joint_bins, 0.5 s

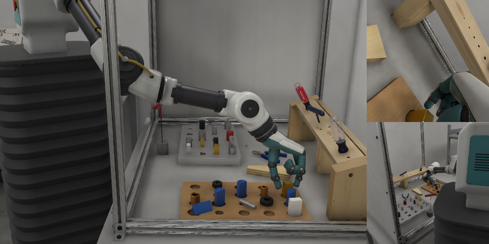R joints 11 44 57 32 -38 -5, 414 -667 831, -7 -25 -97, 96 -28 0, 19, tips 16 23 125, 15 70 125, 6 44 74, -10 40 66, -21 39 60. Torso joints 439. Base. Camera -254 -1406 1315, 43 84 -32, 89 -46 -1

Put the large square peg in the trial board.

128 128 127 127 128 127 45 128 131 128 128 127 128 128 128 128 128 128 128 128 128 128 128 128 128 128
